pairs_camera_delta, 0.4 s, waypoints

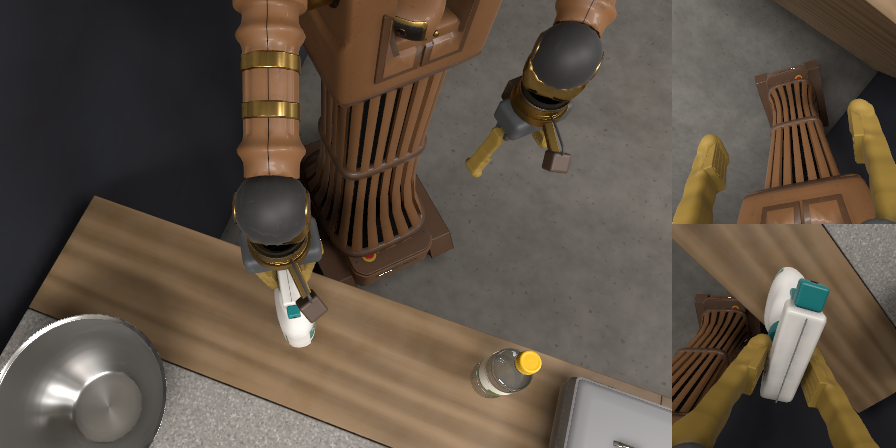R -64 63 711, -2 38 93, -98 18 -9, 23. L 251 -106 793, -1 38 93, -91 39 -17, 100. Camera 970, 1 -38 -93

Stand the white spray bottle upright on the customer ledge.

R: position x=-67 y=-16 z=-1 rotation rx=-0.1 ry=-6.3 rz=-16.5 grip=-23 | L: position x=+0 y=-1 z=+0 rotation rx=-0.1 ry=+0.0 rz=+0.0
